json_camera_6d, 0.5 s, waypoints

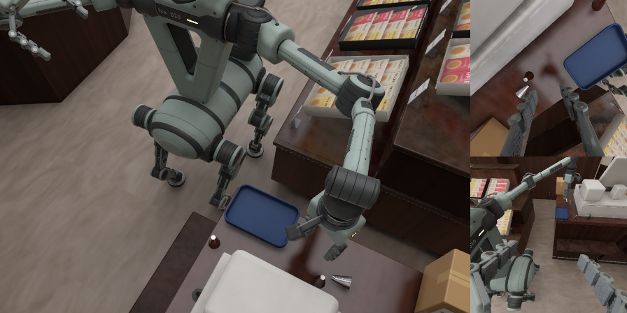R -362 -262 783, 75 58 32, -50 81 -31, 116. L 172 172 728, 2 52 85, -60 -68 43, 49. Camera 1623, 0 -53 -85
{"right": {"position": [-0.362, -0.262, 0.783], "rotation": [0.441, -0.070, -0.895, -0.495, 0.812, -0.307], "gripper": 0.116}, "left": {"position": [0.172, 0.172, 0.728], "rotation": [-0.804, 0.513, -0.301, -0.595, -0.680, 0.429], "gripper": 0.049}}

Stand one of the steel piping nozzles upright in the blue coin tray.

{"right": {"position": [-0.362, -0.262, 0.782], "rotation": [0.441, -0.070, -0.895, -0.495, 0.813, -0.307], "gripper": 0.116}, "left": {"position": [0.196, 0.196, 0.713], "rotation": [-0.967, 0.216, 0.135, -0.112, -0.837, 0.535], "gripper": 0.049}}
